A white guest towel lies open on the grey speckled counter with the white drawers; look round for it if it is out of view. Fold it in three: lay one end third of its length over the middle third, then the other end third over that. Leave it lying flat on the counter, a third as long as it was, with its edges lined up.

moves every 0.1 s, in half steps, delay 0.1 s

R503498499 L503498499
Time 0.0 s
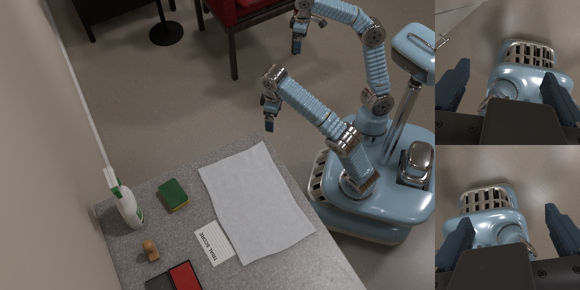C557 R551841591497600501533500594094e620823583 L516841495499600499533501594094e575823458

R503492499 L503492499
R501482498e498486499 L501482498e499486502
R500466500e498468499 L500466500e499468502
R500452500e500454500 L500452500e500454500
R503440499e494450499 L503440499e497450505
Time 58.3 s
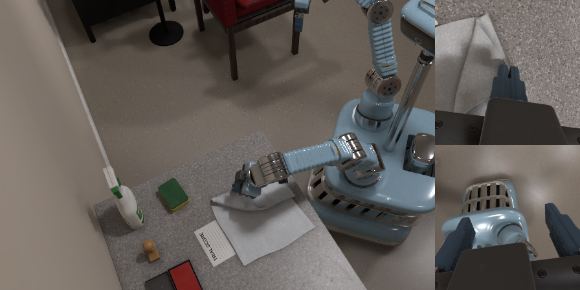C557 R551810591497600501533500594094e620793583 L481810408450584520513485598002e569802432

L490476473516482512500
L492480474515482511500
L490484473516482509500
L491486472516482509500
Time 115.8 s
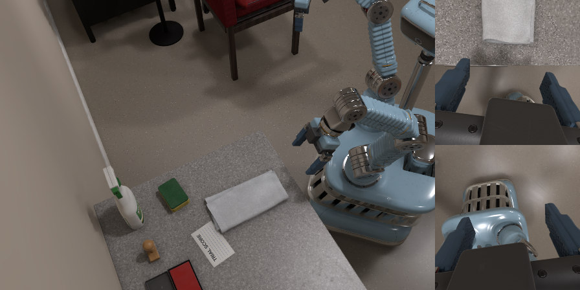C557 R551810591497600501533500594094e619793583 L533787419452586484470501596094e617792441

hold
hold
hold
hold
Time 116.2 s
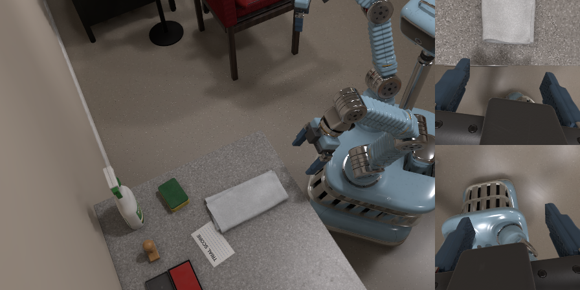C557 R551810591497600501533500594094e619793583 L533787419452586484470501595094e617792441

done
